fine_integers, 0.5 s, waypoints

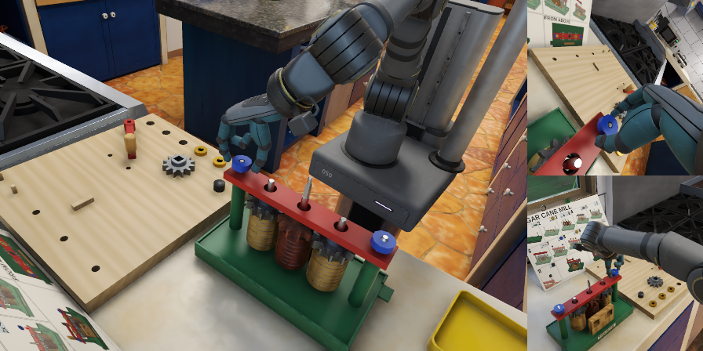R 526 -19 166, 0 0 -100, 29 -96 0, 21, tips 13 16 105, 12 63 106, 6 36 62. Base. Camera 846 267 471, -63 -48 -61, -67 74 11
52590,-1881,16599,-31062,-4610,12,2115,1317,1583,10478,1248,6287,10588,565,3629,6188,0,0,0

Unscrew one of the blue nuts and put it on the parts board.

52667,-1763,16528,-31406,1144,7,2108,1315,1596,10479,1248,6281,10586,564,3634,6203,20,-3,0
